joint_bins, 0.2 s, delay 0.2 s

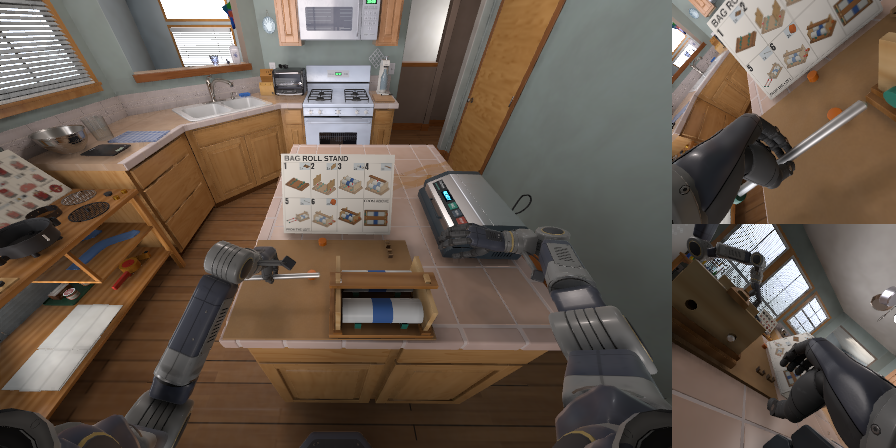R joints 45 68 -53 17 122 -101 -116, 579 -348 1017, 29 57 -77, 8 79 61, 52, tips 15 13 124, 21 80 125, 4 80 125, -13 81 122, -27 83 110. L joints 41 29 -53 108 13 -88 20, 506 185 990, 1 0 -100, -100 0 -1, 11, tips 15 -33 124, 21 -59 126, 4 -59 125, -13 -58 121, -28 -56 109. Torso joints 664. Base. Head 0 41. Camera 118 -1 1533, 75 0 -66, 0 -100 0

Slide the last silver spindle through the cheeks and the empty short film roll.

128 128 128 127 128 128 128 138 128 128 128 128 128 128 128 128 128 128 128 128 128 128 128 150 94 120 152 112 124 104 0 128 128 128 128 128 128 128 128 128 128 128 128 128 128 128 128 128 128 128 128 128
